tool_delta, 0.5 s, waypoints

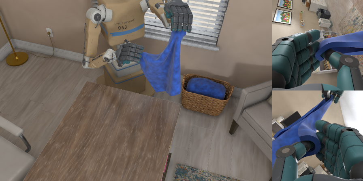R 20 1018 1244, 75 -44 -49, -61 -75 -26, 0, tips 0 -17 180, 43 5 184, 14 5 184, -14 5 184, -43 5 184. L 236 778 1169, 16 30 -94, -28 93 25, 0, tips 0 16 180, 43 -5 183, 14 -5 183, -14 -5 183, -43 -5 183. Camera 2145, 0 73 68, 100 0 0

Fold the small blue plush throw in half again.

R512534482503496492501t500526488i500489495m500489495r500489495l500489495 L485518507497515510501t500474487i500510495m500510495r500510495l500510495
